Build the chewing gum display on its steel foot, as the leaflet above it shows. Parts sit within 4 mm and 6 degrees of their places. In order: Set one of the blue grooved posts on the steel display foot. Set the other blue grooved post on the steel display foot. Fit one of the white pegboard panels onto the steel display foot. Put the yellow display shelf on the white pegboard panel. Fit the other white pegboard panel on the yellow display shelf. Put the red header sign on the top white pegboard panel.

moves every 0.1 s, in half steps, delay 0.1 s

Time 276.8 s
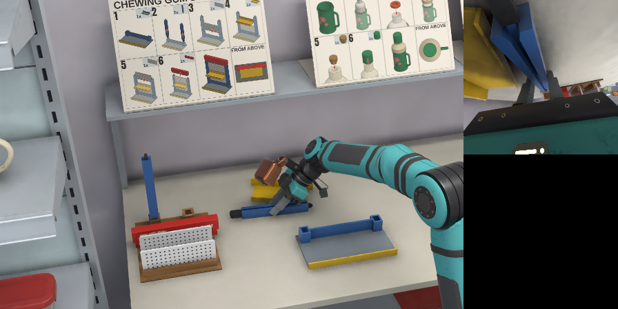C533 R517788615437577490515499401026

R501442496
R501430496
R501440496
R501462498
hold
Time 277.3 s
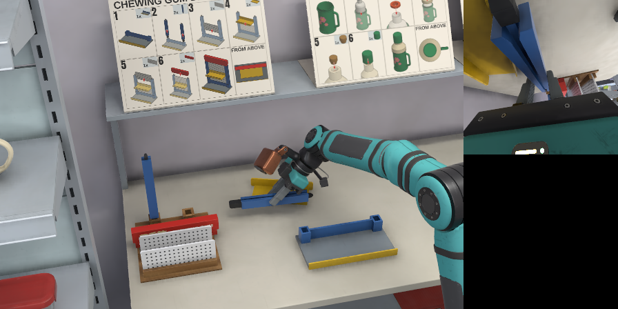C533 R517778614437577490515499401026

hold
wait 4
R503494497
hold
hold
hold
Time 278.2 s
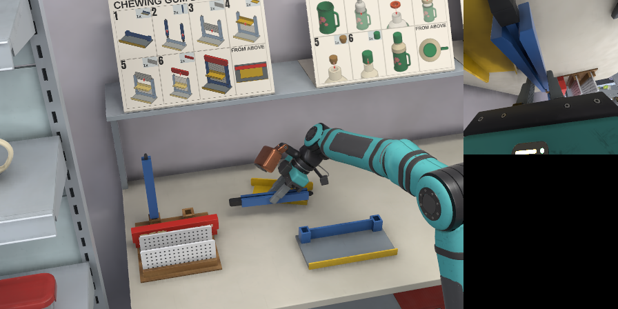C533 R517777614437577490515499401026

hold
R518486496502500494500
R537476491503500484500
R557462487505500472500
R567456482507498460500
R571454482507498454500
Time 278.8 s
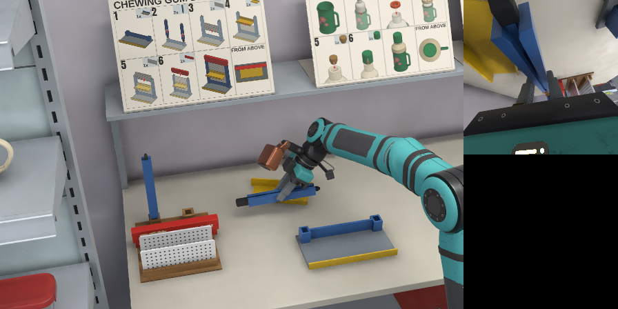C533 R523773613445583492515500401026

R571456482508498452500
R568456485508498452500
R566456484508498452500
R564456486508498450500
R562456485508498450500
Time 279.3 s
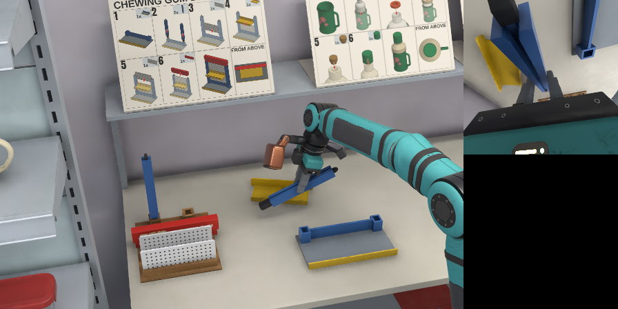C533 R538765610478597496516500401026

R560454484508498450500
R558454484508500450500
R558452484508500452500
R556450483508498452500
R559450482508498452500
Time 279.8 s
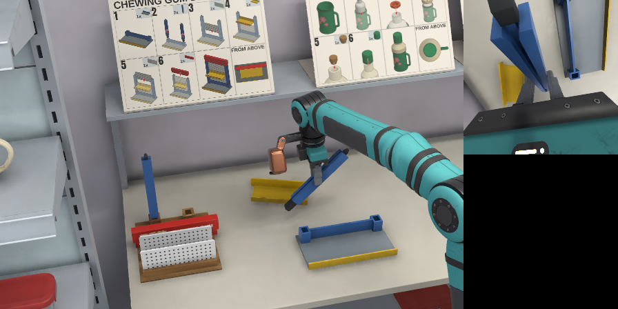C533 R551755607514599502517500401026

R558450479508498450500
R558450477510498451500
R561450476510498451500
R566452474510498451500
R573458472510498451500
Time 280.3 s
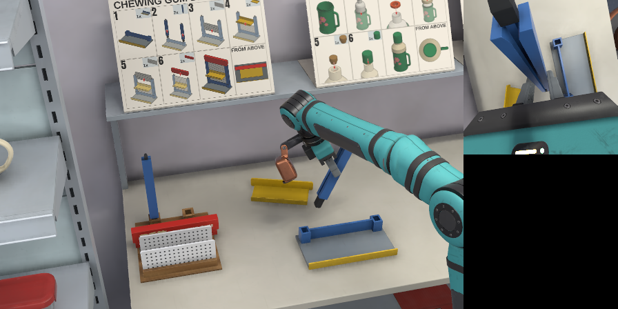C533 R563745603548587509519500402026

R580464468510498451500
R589470462509500454500
R596480458506500464500
R599492457504500476500
R582508462
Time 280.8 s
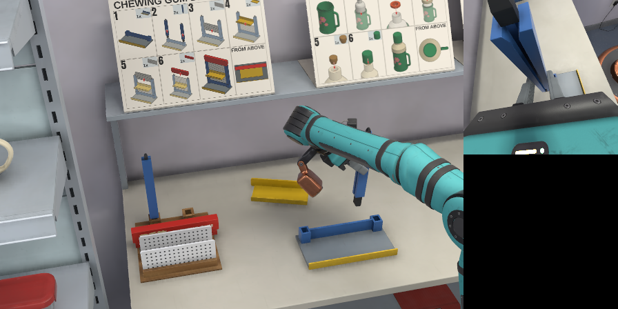C533 R582739596573567514520500402026

R561520470
R534526482
R516526491
R504518495
R501510496
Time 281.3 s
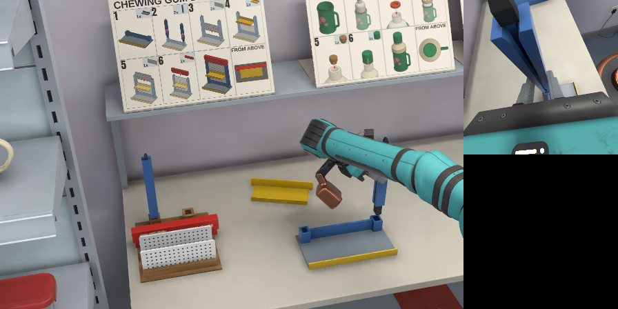C533 R592744591575564515520500402026

hold
hold
hold
R501508498
R500516500501500498500
R500524500
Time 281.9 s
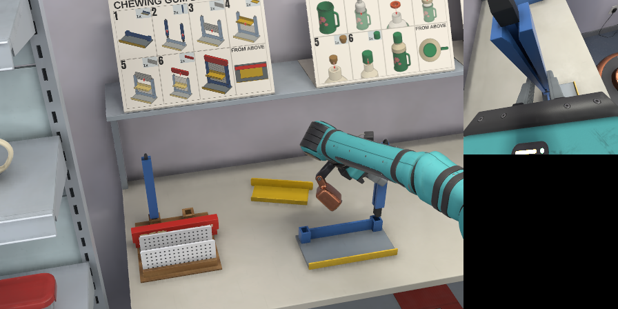C533 R592746591575565515520499402026

R501526498
R501530498
R501532496
R501534498
R501532498
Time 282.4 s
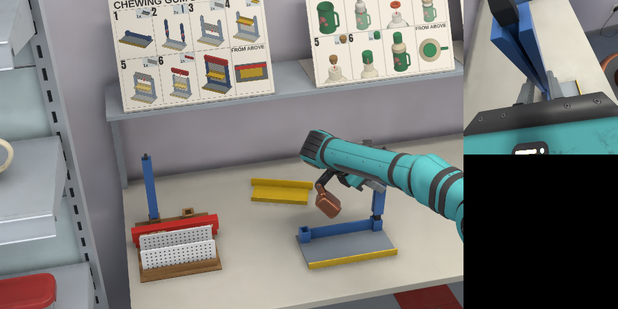C533 R591752591575564515520500402026

R501524498
R501514498
R501504496
hold
hold
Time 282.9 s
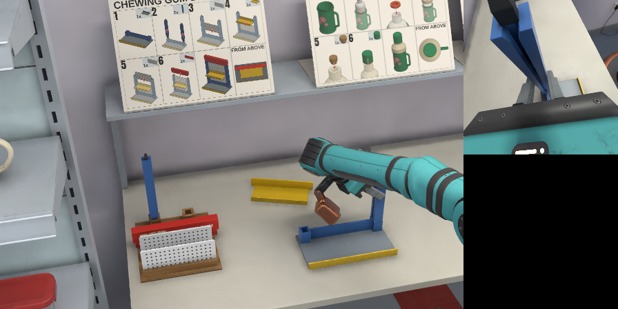C533 R591757591576564515520500402026

R503504497499500502525
hold
hold
hold
R491488495
R475474494
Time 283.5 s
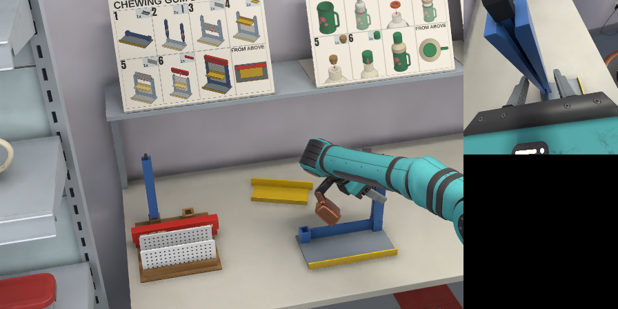C533 R591758591575564515520500402051

R447460489501504504500
R421454484497512514500
R401456480496520524500
R391468478496526530500
R389478478497530535500
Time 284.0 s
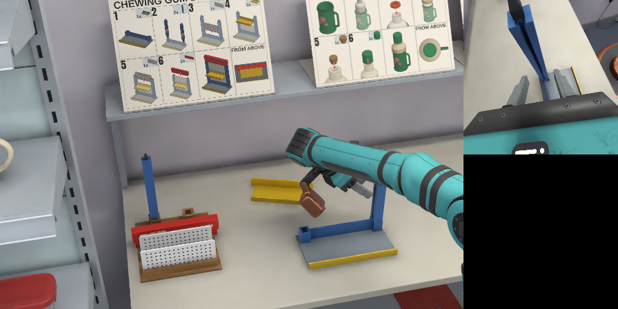C533 R579751589572569510514500401051

R391486480498532537500
R396488484500532538500
R401488486502532539500
R403490487504532537500
R407490488506532538500
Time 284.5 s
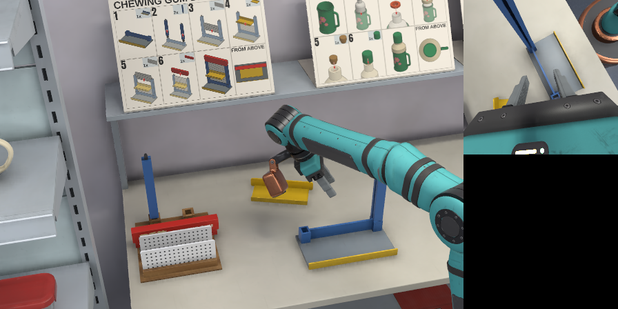C533 R555748585551586496492500400051

R408492490506530538500
R410492493508530539500
R411492495511530537505
R413490496513532536500
R415490497513532536503
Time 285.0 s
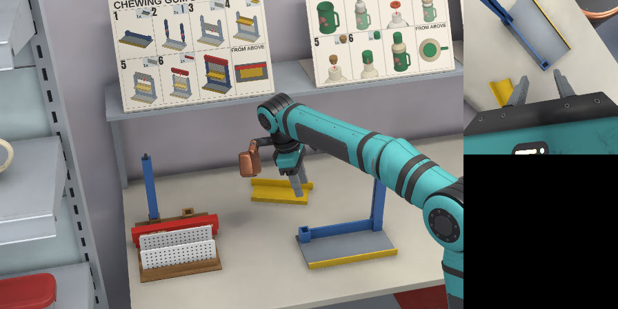C533 R535746584525597492469500405051

R414488499516532535500
R415486501518532535500
R415486501518532534500
R417484504520530534500
R418484506523530533500
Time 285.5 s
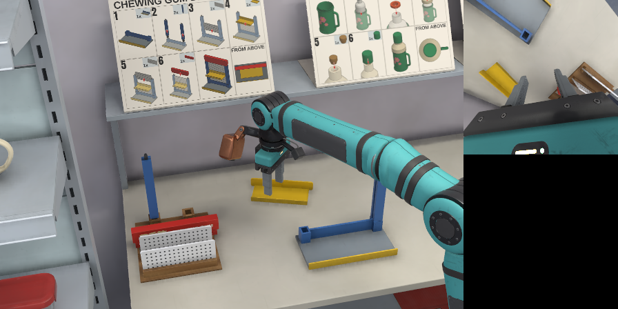C533 R516744584499600501447500415054

R417482508525530532503
R419480509526532530500
R418480511527532528500
R420480511527532528500
R420480513529530527500
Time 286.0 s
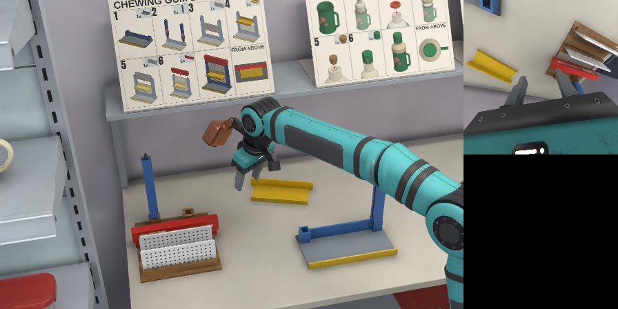C533 R498741586480596520429500430057

R419480515532530525500
R415478514532530523503
R413480515533530522500
R411480514533530520500
R410480516536532518500
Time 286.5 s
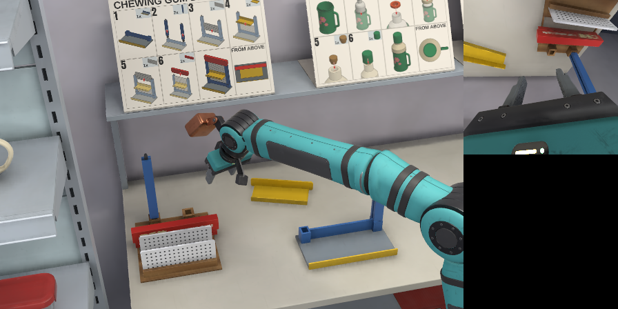C533 R479738590472584546415500448060

R406480515537532516500
R401482513537530515500
R392480513535530514500
R386480514536530512500
R381482515531524508500
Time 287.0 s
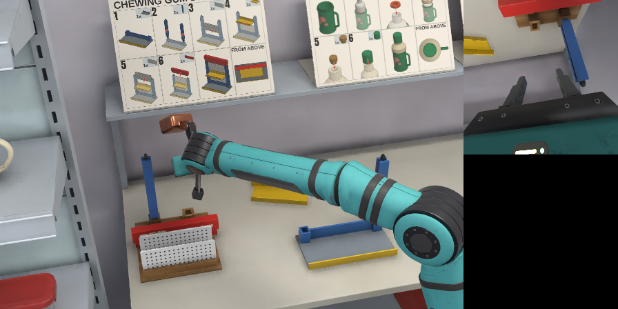C533 R459734594477566572405500469060

R383486516520514504500
R399490513
R423492510
R452496505
R474496502
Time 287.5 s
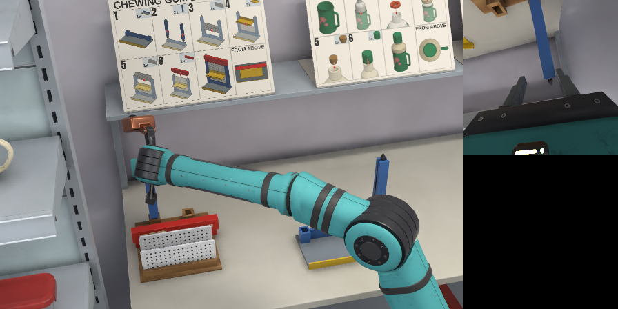C533 R435732597483555582402500480060

R489496501
hold
hold
hold
hold
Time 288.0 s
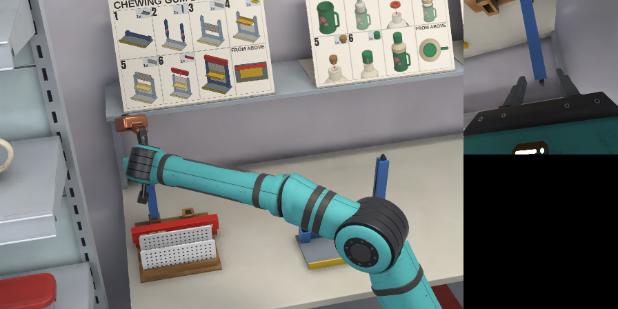C533 R431732598483555582402500479060

R498504512
R496510526
R492518542
R493520546
R494516542502500501500
R496512532502500501473
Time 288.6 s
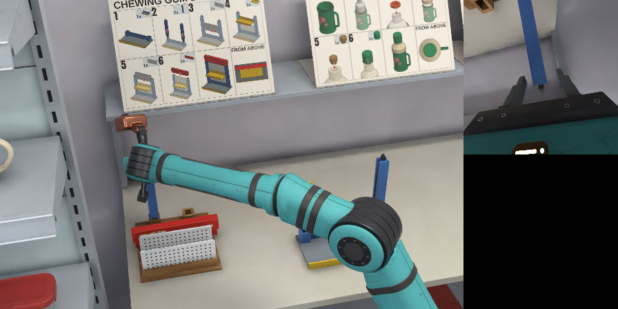C533 R430735604483555582402500479060

R498506518
R499500508
R501498503
hold
R503496499500500500467
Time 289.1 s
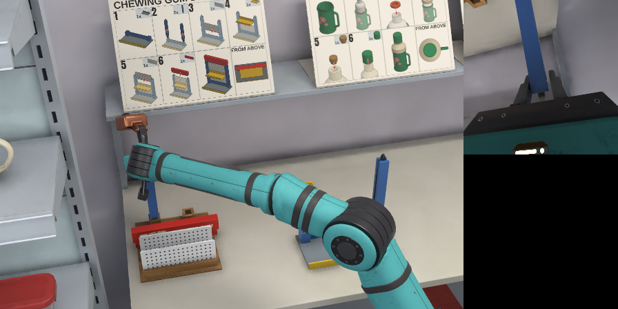C533 R429737609483554582402500479033

hold
hold
hold
R501492498
R501474496
R501452496
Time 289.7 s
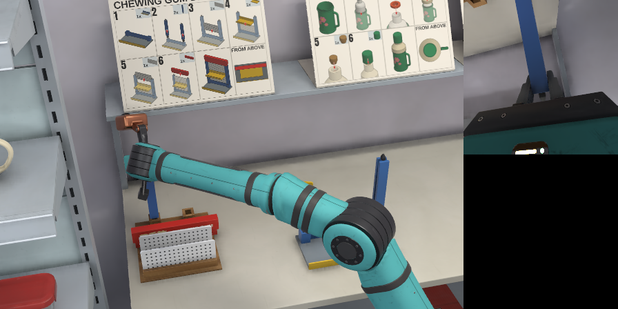C533 R429737609483555582402500479026

R503434497
R503432497
R501450498
hold
hold
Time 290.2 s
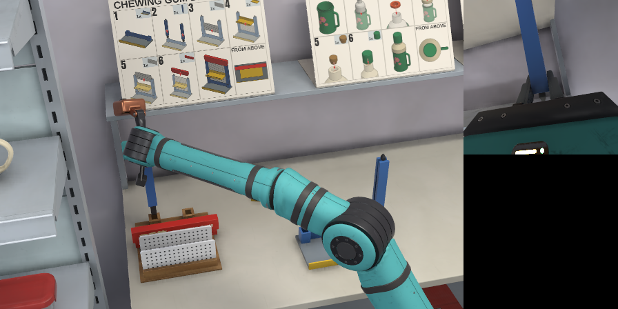C533 R429726609483555582402500479026

hold
hold
R523490495
R545482492
R580472487
R604466484
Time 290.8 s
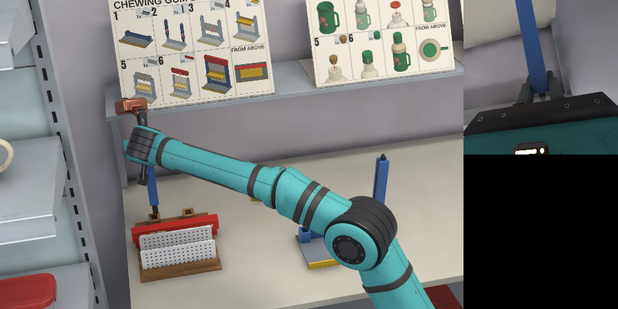C533 R432725609483554582402500479026

R622466482
R629468480
R632472477
R634476477
R633480475
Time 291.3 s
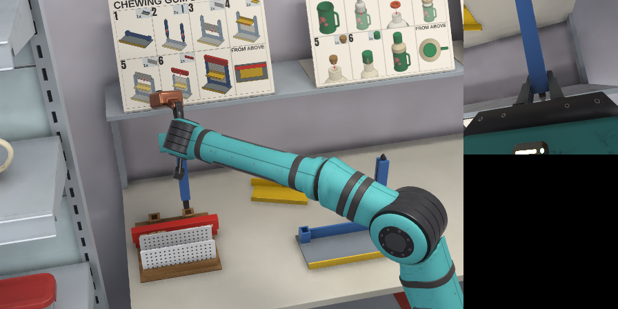C533 R457719606482554582402500479026

R633484473
R632490470
R635494469
R635496467
R636498465
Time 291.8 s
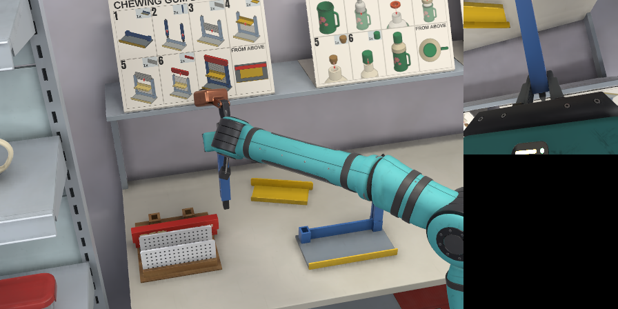C533 R486716600482554582402500479026

R634498465
R634498465500500500500
R634498465
R634500465
R625506466
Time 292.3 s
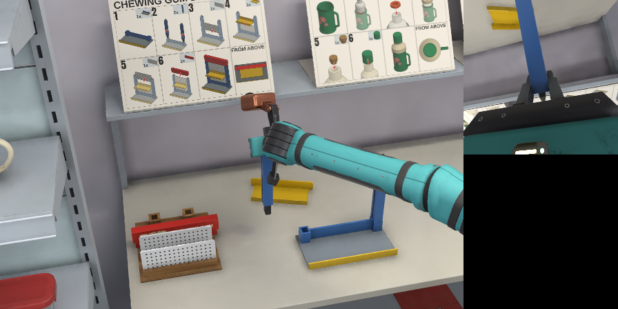C533 R515717593482554582402500479026

R609510469
R582518477
R554524484
R528528491
R513524494
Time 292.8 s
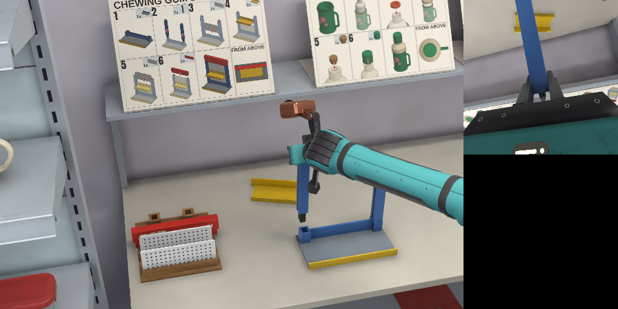C533 R536720588482554582402499479026

R504516495
R501508498
hold
R503500499
R503498497
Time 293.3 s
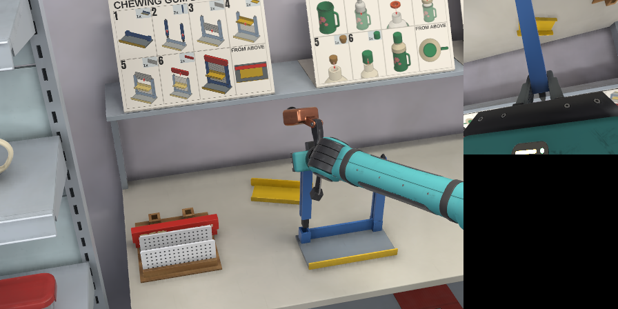C533 R537724587482554582402500479026

hold
hold
R501500496
R499504496
R499504496
R501502496
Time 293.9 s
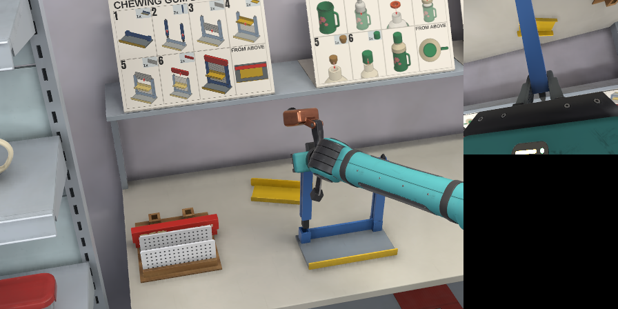C533 R537725587482554582402500479026

hold
hold
hold
R501506498
R501514498
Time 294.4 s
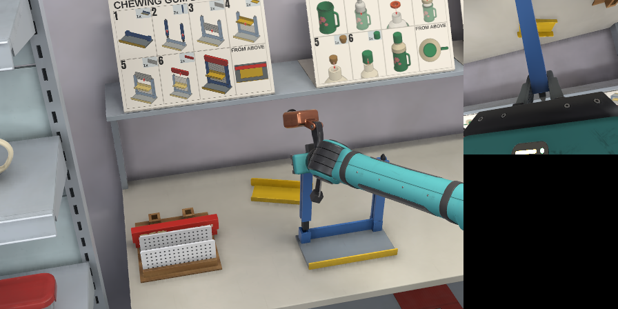C533 R537726587482554582402500479026

R499522497
R501524496
R501528496
R501530496497500501500
R501528496
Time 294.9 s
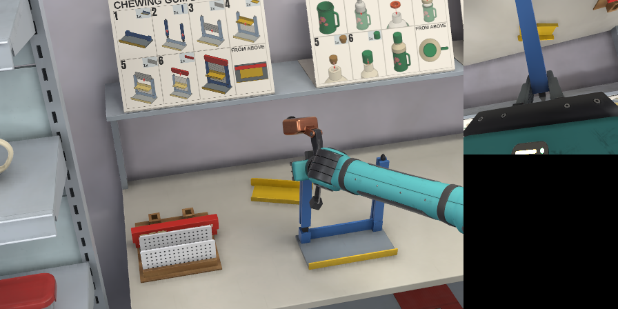C533 R537731587482554582402500479026

R501526496
R501518496
R501510496
hold
hold
R501504498500502500534
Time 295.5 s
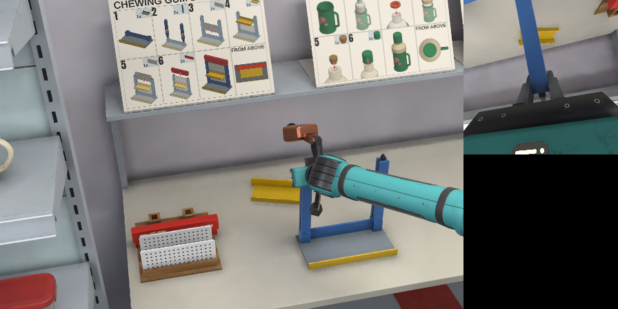C533 R537736587482554582402500479026

hold
hold
hold
R501492498
R501474498497496501500
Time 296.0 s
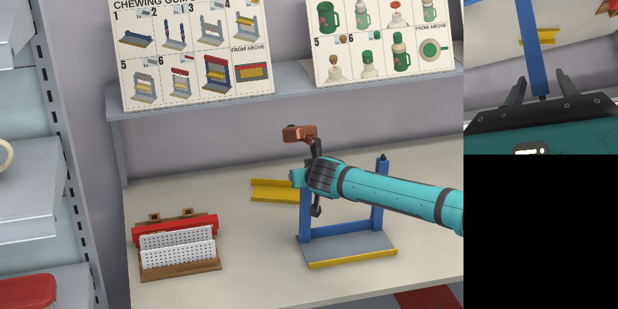C533 R537736587483555582402500480060

R499452497496492501500
R488424492492484499500
R470410488487476496500
R443414481483468494500
R422432476481464494500
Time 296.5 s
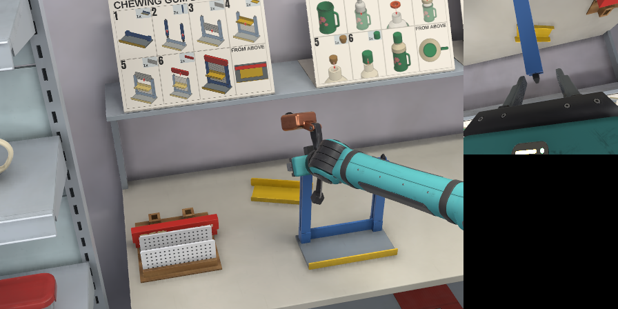C533 R535726586477558578404499472060

R407458469480460491500
R403480468480460491500
R403498468480458489500
R406510466480458489495
R408516467481458487500
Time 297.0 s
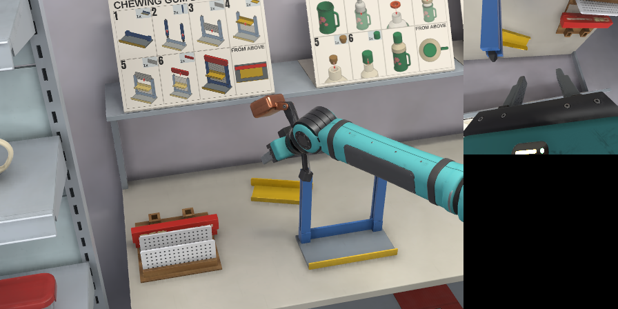C533 R516717580462571560415500447060

R411520468482460485494
R416524468482460484500
R420526469484460484496
R424528470485460482500
R424528470485460482496
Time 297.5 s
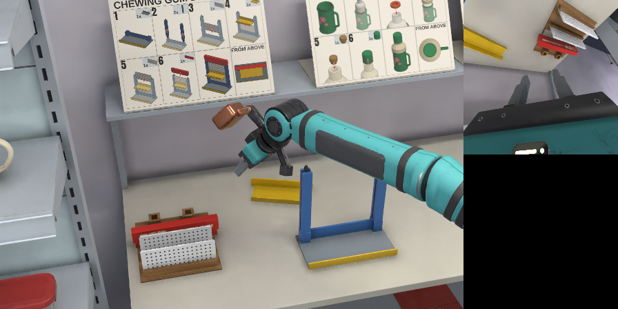C533 R497722574456582537435500424047

R423532472487458481500
R427532473488458479496
R427534471491460478500
R426534469491460478496
R426534469492460478500
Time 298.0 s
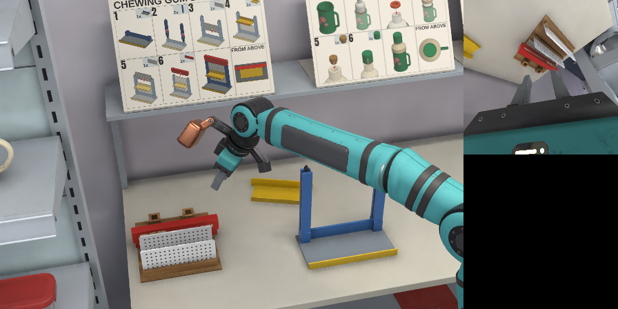C533 R480729568461591516462500408039

R424534468492460478500
R422534468494460479500
R419536464497460478500
R417540464499460478500
R413548463499460477503
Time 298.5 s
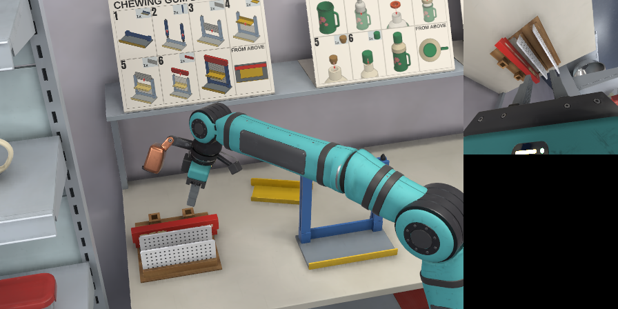C533 R463737562475597502491500400035

R415564465501462477500
R420580467501464479495
R437592473501476485500
R456592479
R475574487501496498500
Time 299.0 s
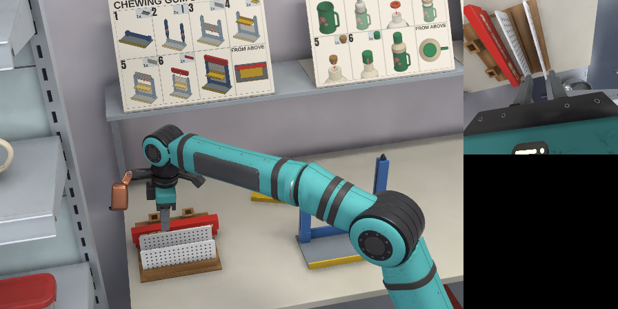C533 R445752555491600498519499402033

R488554492
R497530497
R499514497
R501504498
hold
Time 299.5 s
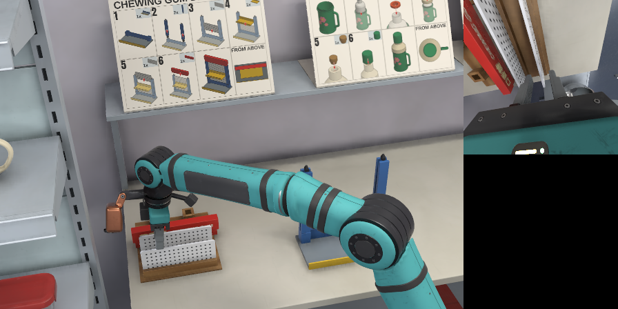C533 R442764553492600498520499402033

hold
hold
R501514498
R500530500
R498538499
R498532499500500500479
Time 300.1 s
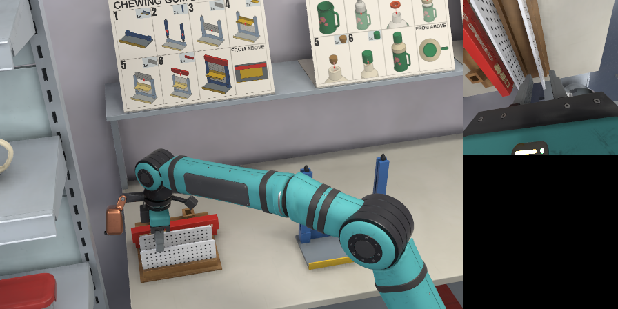C533 R442767553492600498520499402033

R499520497
R501510498
hold
hold
R501498498502500501488
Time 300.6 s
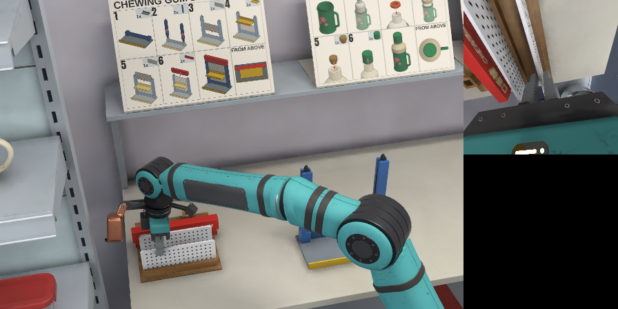C533 R441772554492600497520499402012

hold
hold
hold
R501494498
R501476496
R503456497
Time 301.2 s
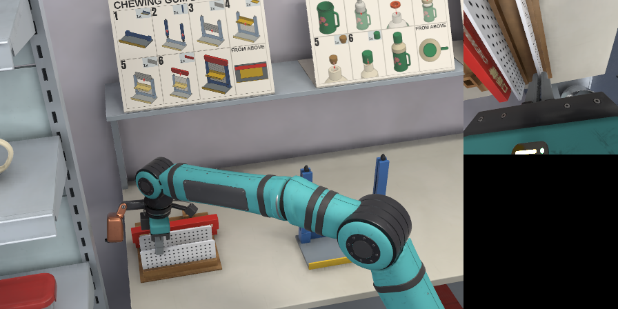C533 R441772554492600498520500402004

R503440497
R503440499
R503456499
hold
hold
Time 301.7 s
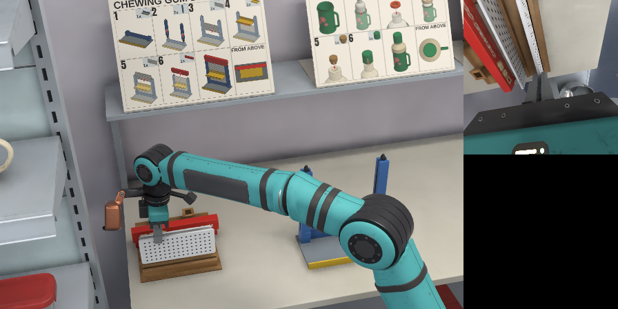C533 R441762554492600498520500402004

hold
R501496498
R503494499
R518482497
R537468498
R566444499
R589430500
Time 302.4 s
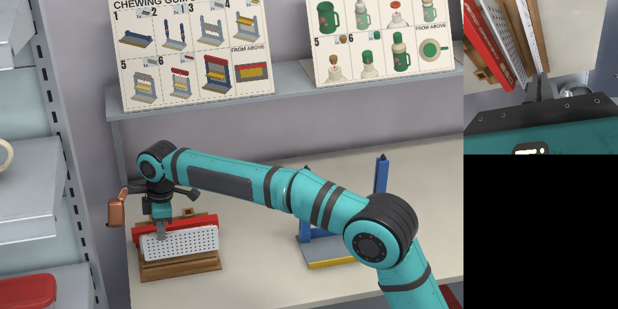C533 R445759554492600498520500402004

R603420501
R609418501
R609418501
R611418503
R611418503
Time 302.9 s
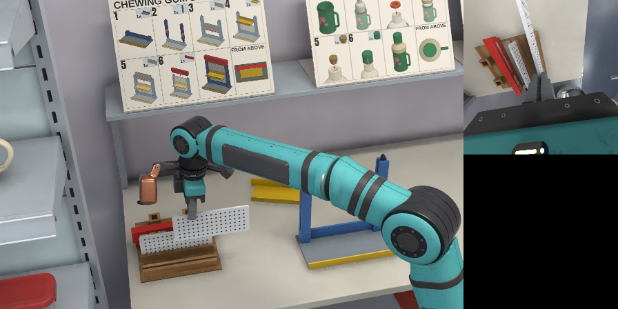C533 R467742554491600498520500402004

R612420506
R613424508
R614426513
R614428517
R617430522
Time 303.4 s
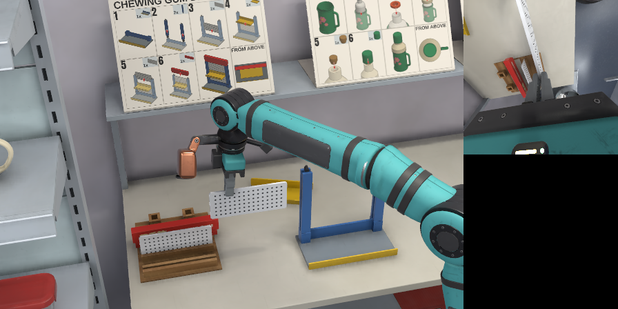C533 R491726556491600498520500402004

R617434529
R617438535
R615442541
R617446548
R616450551
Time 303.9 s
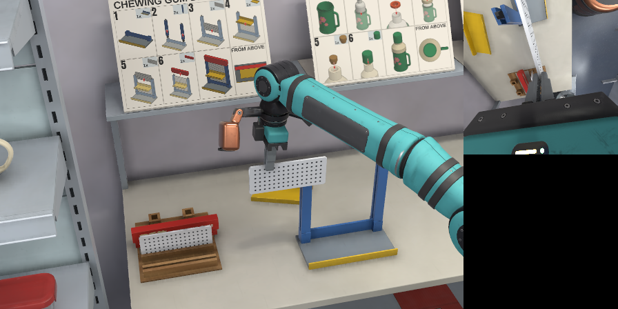C533 R516713564491600498520500402004

R615452553
R614456557
R611460558
R603466558
R592476552
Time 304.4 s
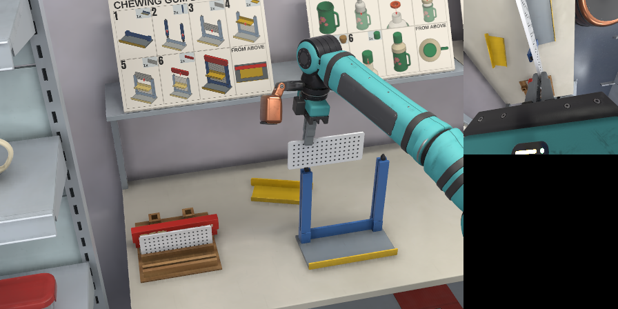C533 R541704576491600498520500402004

R571490541
R550504527
R525514513
R511520504
R503516499
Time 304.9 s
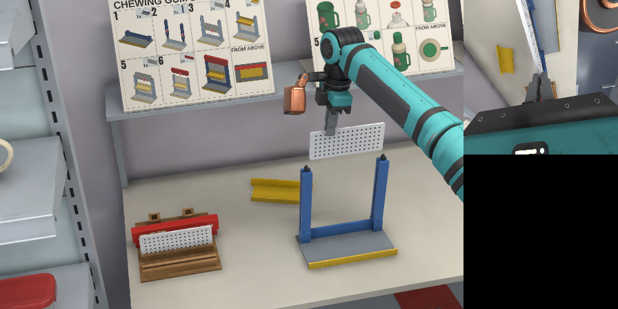C533 R553703583491600498520500402004

R503510499
hold
hold
hold
R501506498
R501516498
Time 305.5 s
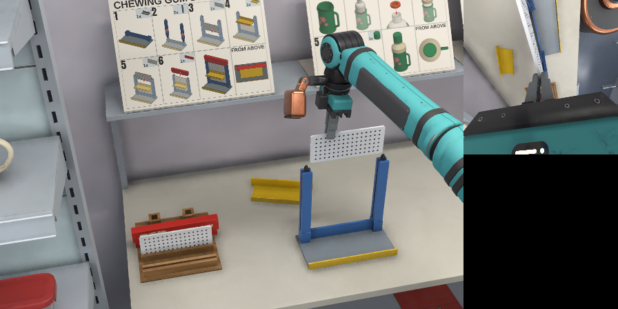C533 R553706583492600498520500402004

R501526498
R501530496
R501534496
R501536496
R503548499
